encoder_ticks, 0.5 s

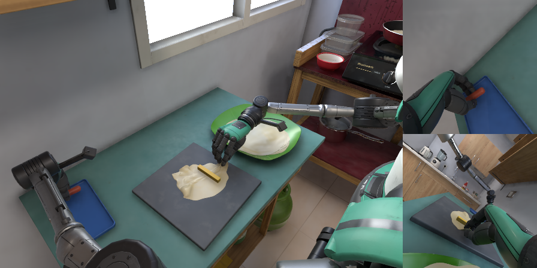R joints 44 44 -50 90 128 -57 -83, 471 -46 34, 0 61 -79, 0 79 61, 0, tips 15 40 124, 21 53 126, 4 52 125, -13 47 121, -28 49 109. L joints 83 39 -77 47 83 -48 -7, 714 339 37, 0 0 -100, -98 20 0, 13, tips 15 -32 125, 24 -60 125, 7 -60 126, -10 -41 60, -21 -41 54. Torso joints 230. Base. Camera 150 411 611, 51 -57 -65, -74 -67 0
2552,2548,1485,3072,3504,1397,1104,0,15,40,124,21,53,126,4,52,125,-13,47,121,-28,49,109,2993,2494,1173,2577,2998,1504,1969,13,15,-32,125,24,-60,125,7,-60,126,-10,-41,60,-21,-41,54,230,0,0,2048

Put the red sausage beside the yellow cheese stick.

2552,2548,1484,3072,3504,1397,1104,0,16,48,122,21,47,124,4,51,125,-12,47,121,-28,49,109,2997,2533,1173,2650,2987,1488,1994,0,16,-39,123,23,-58,125,6,-56,125,-10,-41,60,-21,-41,53,230,0,0,2048
